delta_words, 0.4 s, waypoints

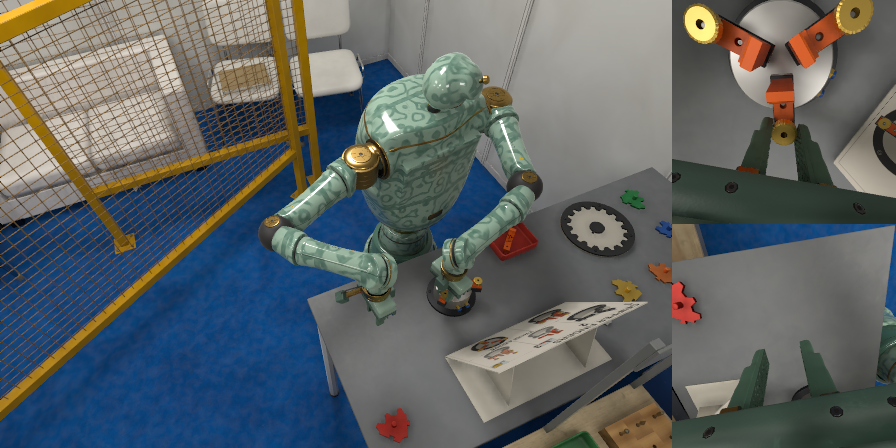R 50 1040 519, 1 100 0, -46 0 89, 35. L 259 1142 629, -2 100 1, 58 2 -81, 24. Base. Camera 2093, -4 79 62, 100 5 0

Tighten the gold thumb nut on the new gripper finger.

R right 0 L right 1 down 1 tipnear 1 cw 41 close 12 B500500500
